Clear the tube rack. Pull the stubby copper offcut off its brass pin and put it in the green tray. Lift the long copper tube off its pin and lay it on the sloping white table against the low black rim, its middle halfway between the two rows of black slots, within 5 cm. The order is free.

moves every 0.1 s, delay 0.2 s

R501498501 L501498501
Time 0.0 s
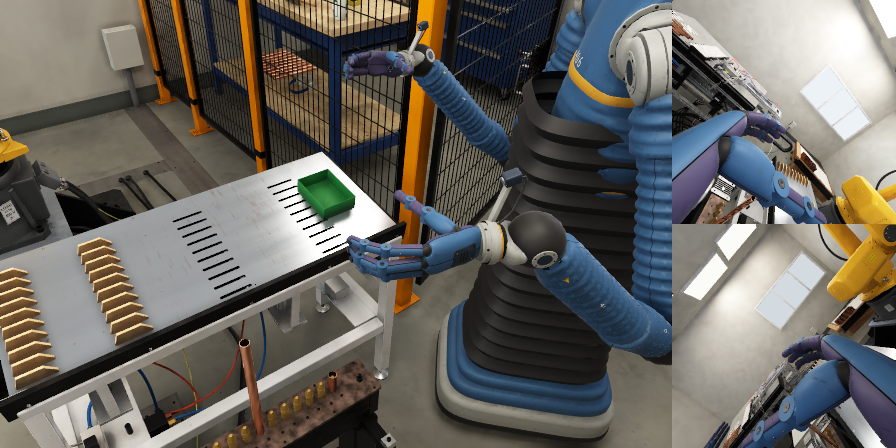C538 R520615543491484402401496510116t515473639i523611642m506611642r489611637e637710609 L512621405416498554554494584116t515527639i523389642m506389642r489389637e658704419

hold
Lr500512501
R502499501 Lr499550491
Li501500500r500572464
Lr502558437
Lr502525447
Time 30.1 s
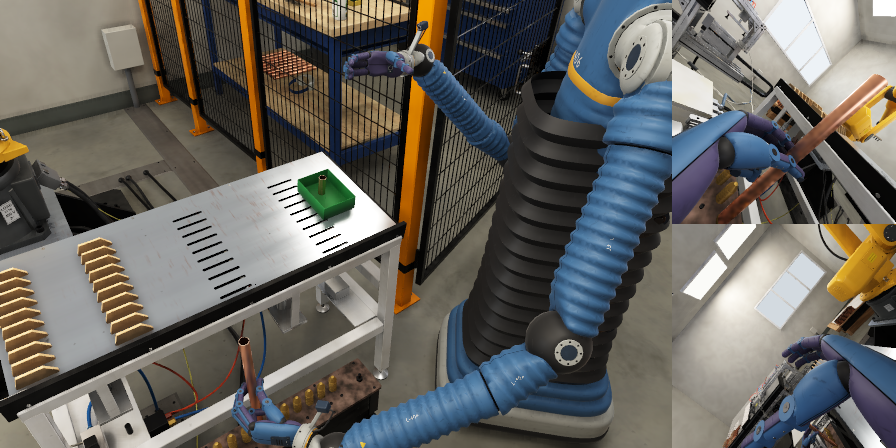C538 R520615543491484402401496510116t515473639i523611642m506611642r489611637e637710609 L450744415455500589589500545019t514474645i524440642m506441643r491466559e602692404

L501473500
L501471501
L501475500
L501480500
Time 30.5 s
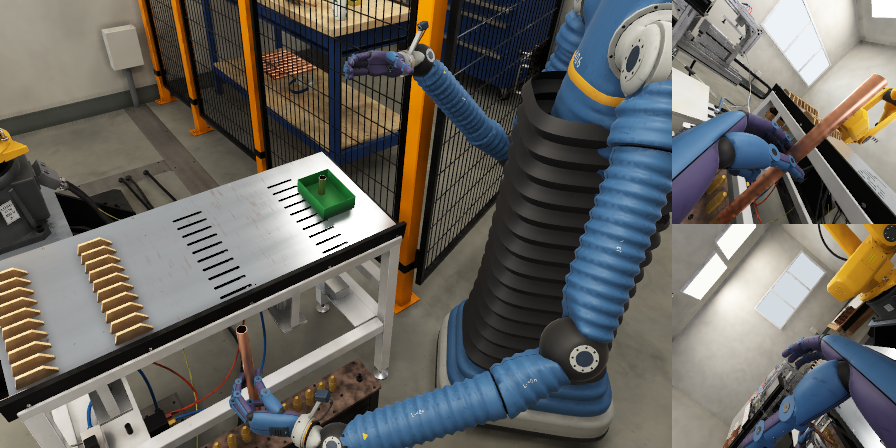C538 R520615543491484402401496510116t515473639i523611642m506611642r489611637e637710609 L450734415455500589589500545019t514474645i524440642m506441643r491465558e607690398

L501489501
hold
hold
hold
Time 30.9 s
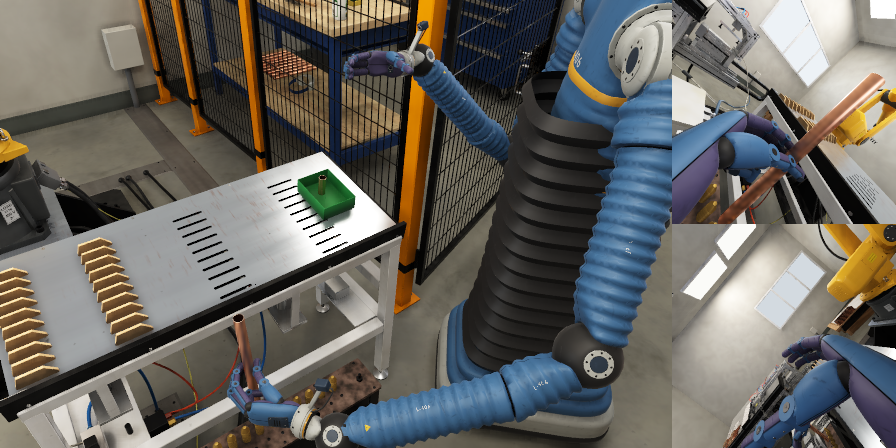C538 R521615543491484402401496510116t515473639i523611642m506611642r489611637e637710609 L450728415455500589589500545019t514474645i524440642m506441643r491465558e608689395

L502491504497502501500
L502485508494505503500
L502479512490507504500
L502476516487509504500e496487484
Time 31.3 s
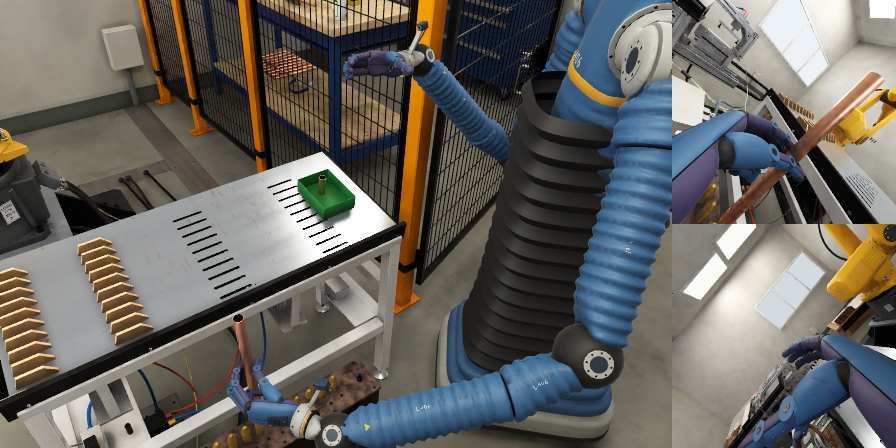C538 R520615543491484402401496510116t515473639i523611642m506611642r489611637e637710609 L451726416457502590590502543019t514474645i524440642m506441643r491465558e608687393

L502473517485510505500
L502472518485510506500
L503471518485510506500
L503472518485510505500
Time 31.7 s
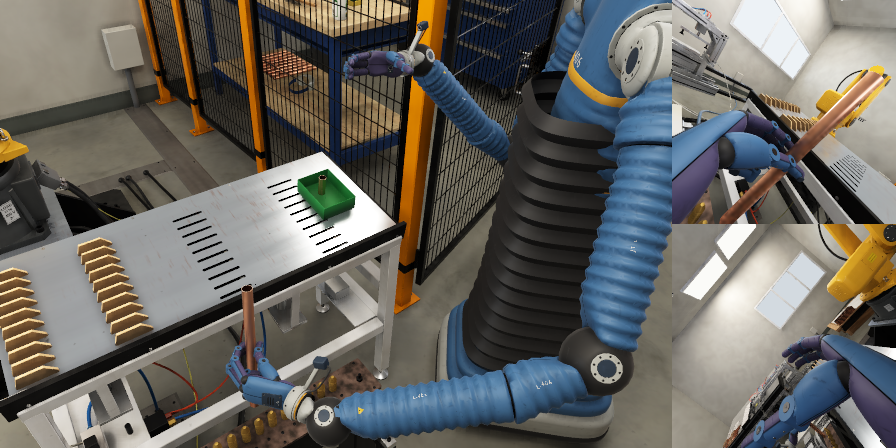C538 R520615543491484402401496510116t515473639i523611642m506611642r489611637e637710609 L452718423469518593594515529019t514474645i524440642m506441643r491465558e607680385

L503473518485510505500
L503475519485510505500t503485500m500510495r500499499
L504477521485511505500
L504478522485511505500
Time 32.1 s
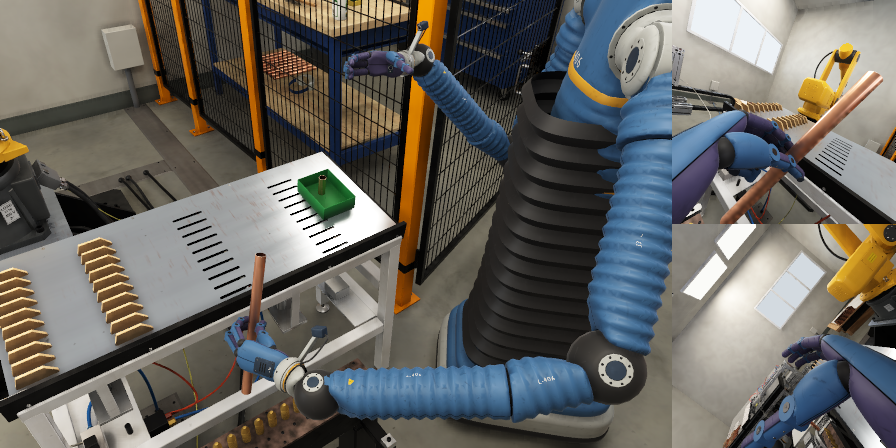C538 R520615543491484402401496510116t515473639i523611642m506611642r489611637e637710609 L453708431480537591596527510019t514474645i524440642m506441643r491465558e603670375

L504480523484510505500e485478488
L504482524485510505500e484479490
L505485525485510505500e483479491
L505487525485510505500e482479493
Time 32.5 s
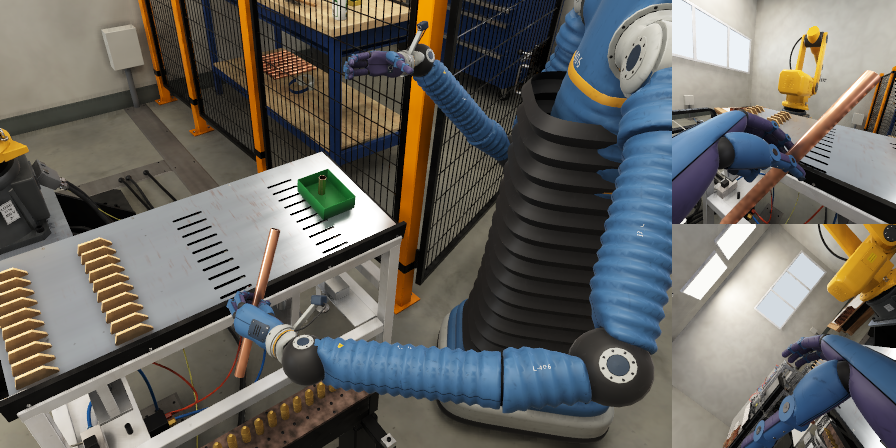C538 R520615543491484402401496510116t515473639i523611642m506611642r489611637e637710609 L455702440490556582594533488019t515474645i524440642m506441643r491464557e597659368

L505489527485510505500
L505492529485510505500
L506495530485510505500
L507497531485510505500t500486499
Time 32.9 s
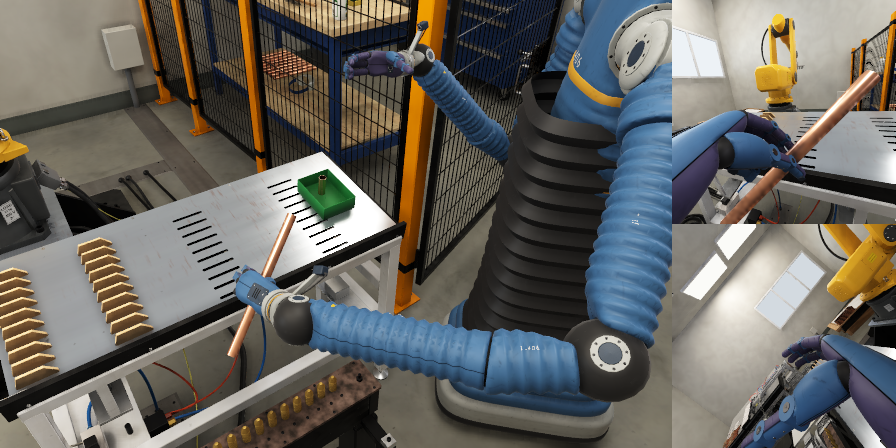C538 R520615543491484402401496510116t515473639i523611642m506611642r489611637e637710609 L456699451497573569588535467019t516474645i524440642m506441643r491464557e590649365

L507500532485510505500
L507503534485511505500
L507505535485510505500
L508505535485510506500e480503515
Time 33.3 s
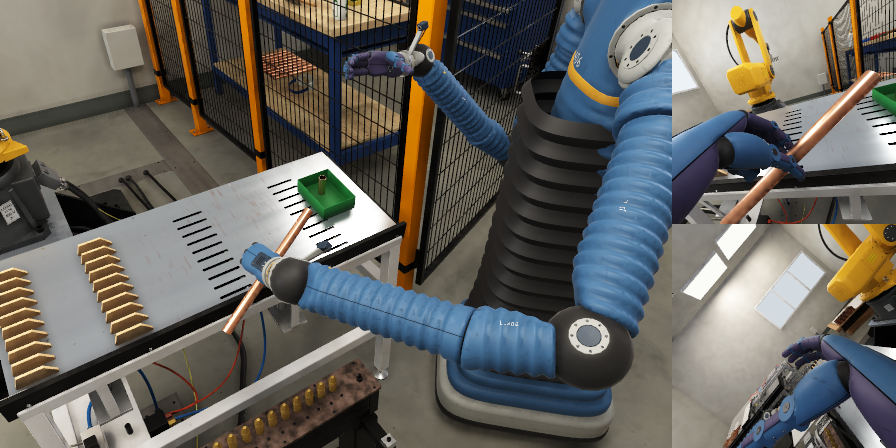C538 R520615543491484402401496510116t515473639i523611642m506611642r489611637e637710609 L459700463501586551579531447019t515475645i524440642m506441643r491464557e581644367

L508506535485510506500e480505517
L508507536485510505500
L508509535485510505500
L508512536485510505500
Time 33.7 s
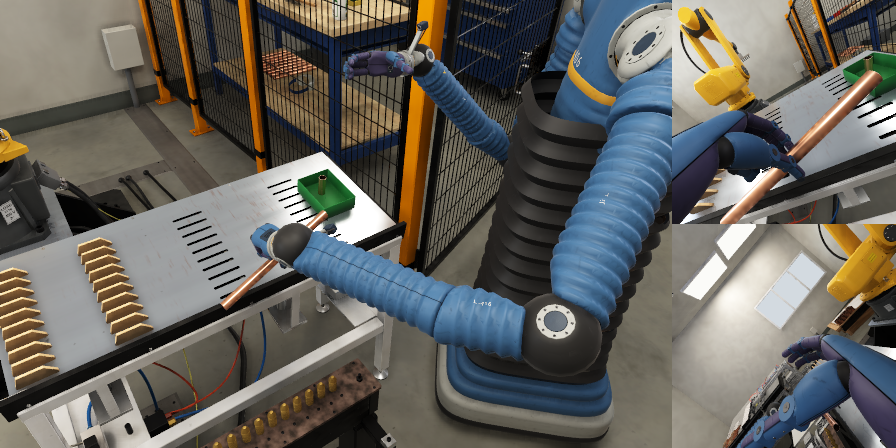C538 R520615543491484402401496510116t515473639i523611642m506611642r489611637e637710609 L462705477500595530567522429019t515475645i524440642m506441643r491464557e572645373

L506519532487508504500
L504524526490506504500
L503526516495504502500
L501522508
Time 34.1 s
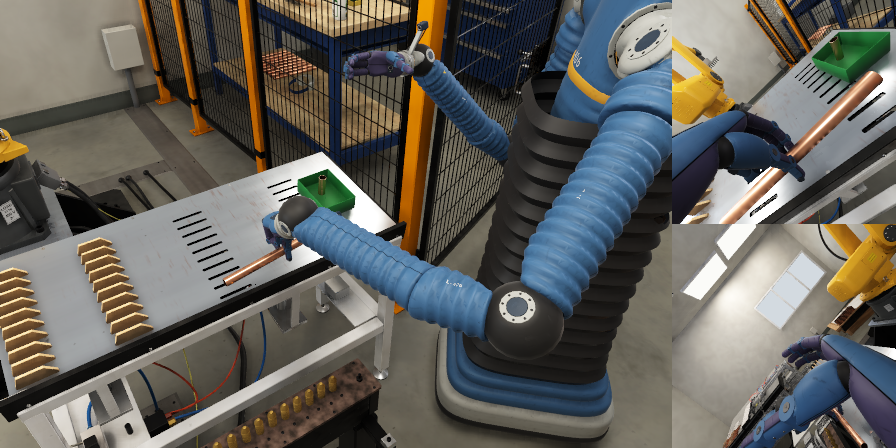C538 R520615543491484402401496510116t515473639i523611642m506611642r489611637e637710609 L464713490497599510556510418019t515475645i524440642m506441643r491464557e564650383

L500518502
L500513502
hold
L500499501
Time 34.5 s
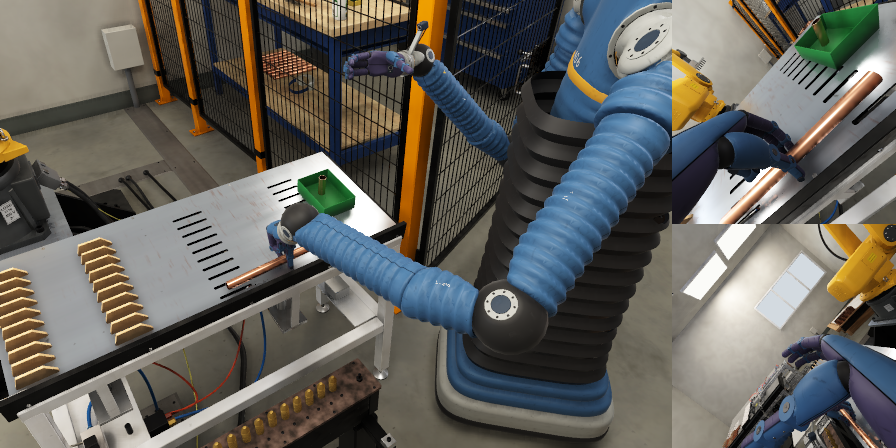C538 R520615543491484402401496510116t515473639i523611642m506611642r489611637e637710609 L463723493496600508554509416019t515475645i524440642m506441643r491464557e564654386

hold
hold
L501498500t501489500i499507498m500507497
Lt500496500i500502499m500502499
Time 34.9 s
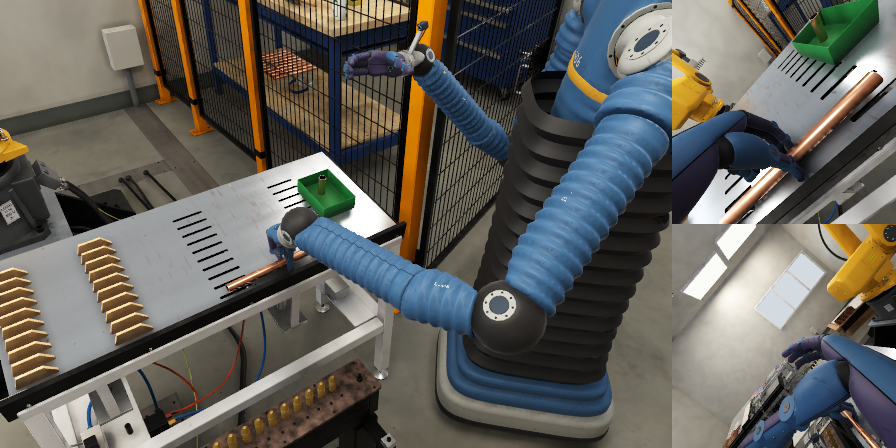C538 R520615543491484402401496510116t515473639i523611642m506611642r489611637e637710609 L463724494496600508554509416019t515475645i524440642m506441643r491464557e564654387

Lt500501500i500499500m500499500
hold
Lt500501500
Li500499499m500500499
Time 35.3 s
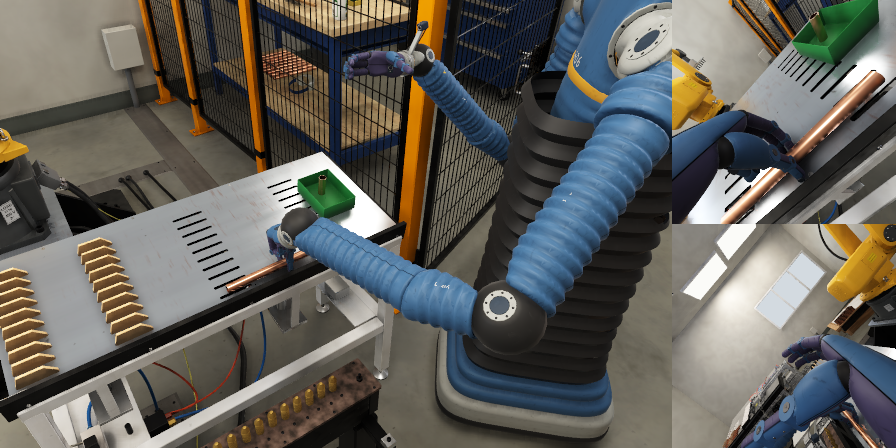C538 R520615543491484402401496510116t515473639i523611642m506611642r489611637e637710609 L463725493496600508554509416023t515476645i524438643m507439643r491464557e564654387

Lt500503500i500497499m500497499
Lt500503500i500497500
Lm500497500r500501501
Lm500498500r500502504
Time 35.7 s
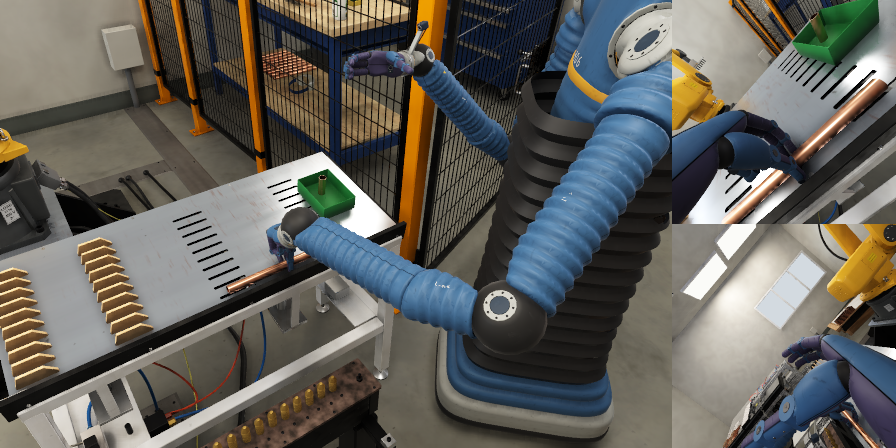C538 R520615543491484402401496510116t515473639i523611642m506611642r489611637e637710609 L463724493496600508554509416026t514478645i524436642m507437642r491464557e564654387

L501497501
L502489500e497495498
L502481499r500500501e497491495
L503477498t500501500r500501504
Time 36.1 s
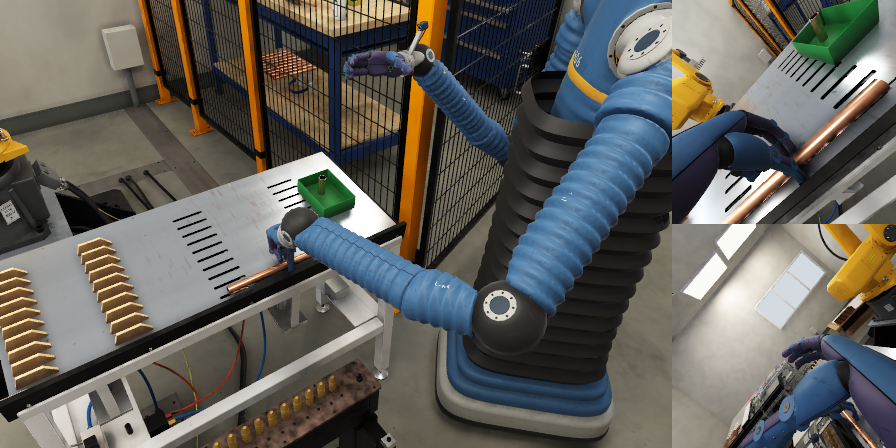C538 R520615543491484402401496510116t515473639i523611642m506611642r489611637e637710609 L463724494496600508554509416030t514480645i524435642m507435642r491466561e564653386

L505475498t500503500i500498500m500498500r500502506
L508470497499502502500t500507499i500495500m500495500r500502506
L513466497500504505500t500510499i500492500m500492500r500501505
L523462498500507509500i500493500
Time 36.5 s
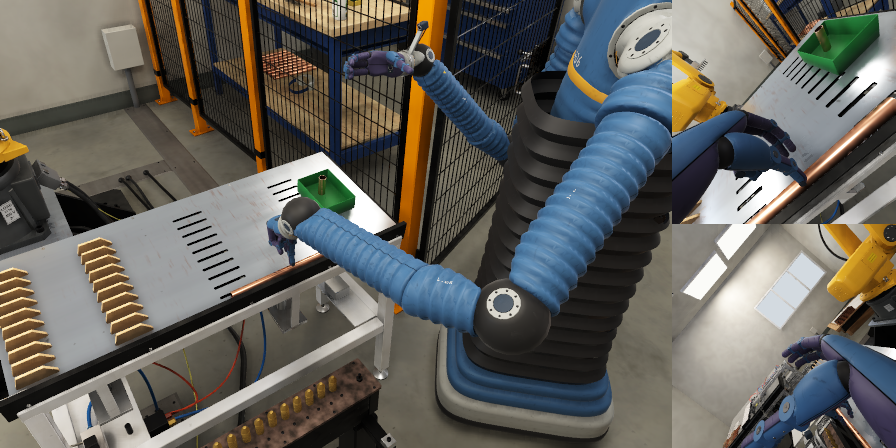C538 R520615543491484402401496510116t515473639i523611642m506611642r489611637e637710609 L465714492495600508554509416033t514482645i524434642m507434642r491468566e564649382

L530461497500509512500r500500502e517480472
L530463497501509512500e517479473
L527468497501508511500
L520476499501506508500
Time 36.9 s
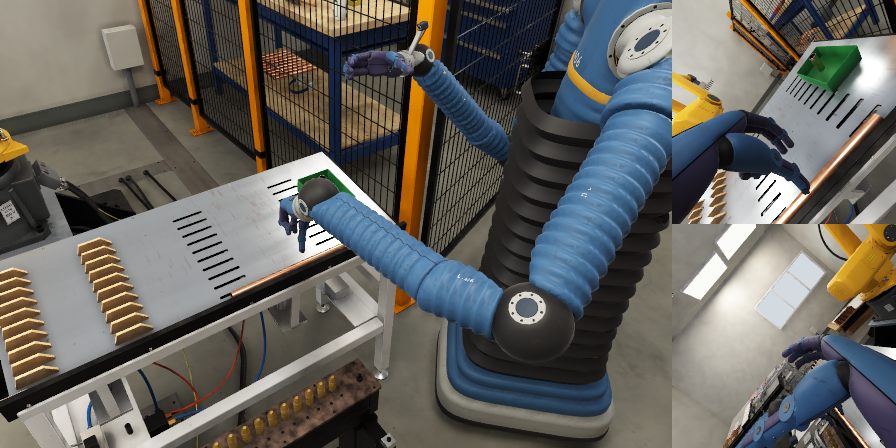C538 R521615543491484402401496510116t515473639i523611642m506611642r489611637e637710609 L474699491481598508542516411050t514491644i524426642m507426642r491468570e571641371

L513483500500505505500
L508492500500503502500
hold
hold
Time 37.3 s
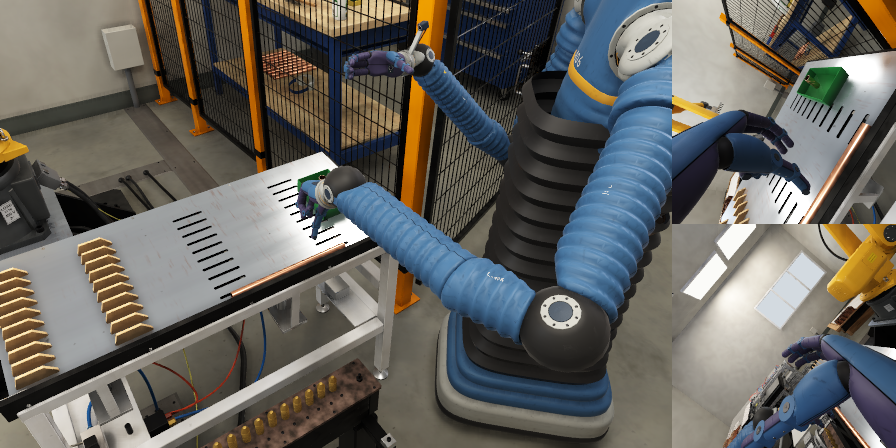C538 R521615543491484402401496510116t515473639i523611642m506611642r489611637e637710609 L481690491471595511533521408050t514491644i524426642m507426642r491468570e575637366

L501498501
hold
hold
hold
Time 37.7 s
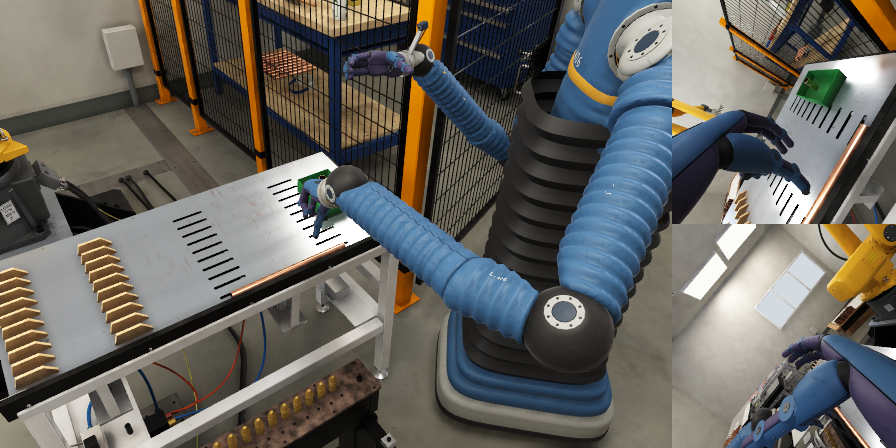C538 R520615543491484402401496510116t515473639i523611642m506611642r489611637e637710609 L481690490471595511532521408050t514491644i524426642m507426642r491468570e575637366

hold
hold
hold
hold
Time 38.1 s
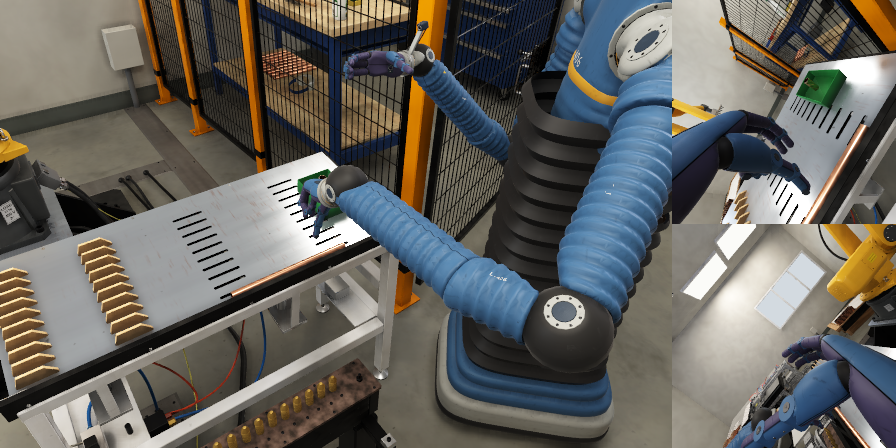C538 R520615543491484402401496510116t515473639i523611642m506611642r489611637e637710609 L481690490472595511532521408050t514491644i524426642m507426642r491468570e575637366

hold
